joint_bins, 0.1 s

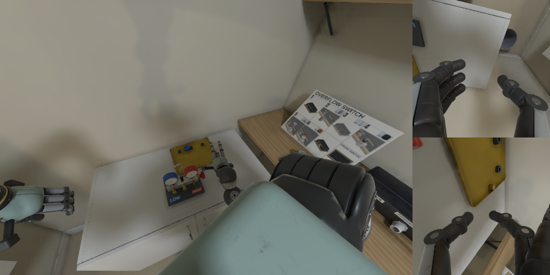R joints -28 26 -16 128 54 -53 5, 422 -390 104, 65 -42 -64, 57 -30 77, 25, tips 0 -22 145, 23 102 129, 0 20 146, -23 103 129. L joints 119 47 -112 121 -75 7 62, 501 211 318, 19 -4 -98, 19 98 0, 52, tips 0 36 145, 23 -34 147, 0 -34 147, -23 -34 147. Torso joints 830. Base. Head -40 46. Camera 115 -52 758, 53 -45 -72, -64 -77 0

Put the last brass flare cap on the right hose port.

147 128 137 117 116 100 123 50 128 128 128 128 128 128 128 128 128 128 128 128 128 128 128 128 128 128 128 106 128 128 128 128 128 128 128 128 128 128 128 128 128 128 128 128 128 128
